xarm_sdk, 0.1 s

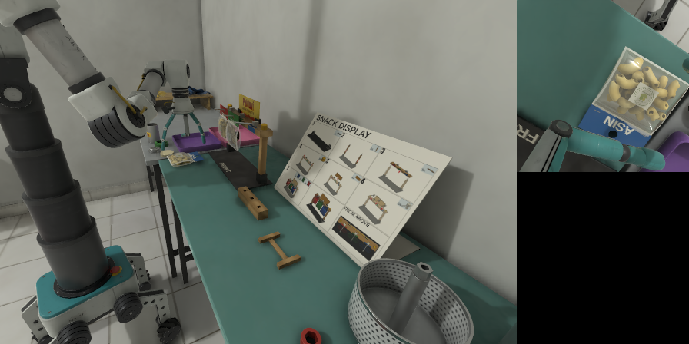R 446 -49 77, 2 -1 -100, 22 98 -1, 153, tips 0 53 155, 85 49 199, -85 49 199. Base. Camera 29 -911 441, 62 65 -45, 74 -67 4
arm.set_servo_cartesian([446.4, -49.0, 77.4, -179.5, 1.3, 167.3])
arm.set_gripper_position(746)
arm.move_thumb(0.0, 53.2, 154.5)
arm.move_index(84.8, 49.2, 199.1)
arm.move_middle(-85.2, 48.9, 198.8)
base.move(0.0, 0.0, 0.0)

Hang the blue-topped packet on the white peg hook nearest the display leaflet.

arm.set_servo_cartesian([445.4, -45.2, 75.2, -179.9, -0.1, 167.7])
arm.move_index(84.7, 49.2, 199.2)
arm.move_middle(-85.2, 49.0, 198.8)
base.move(0.1, -0.2, 0.0)
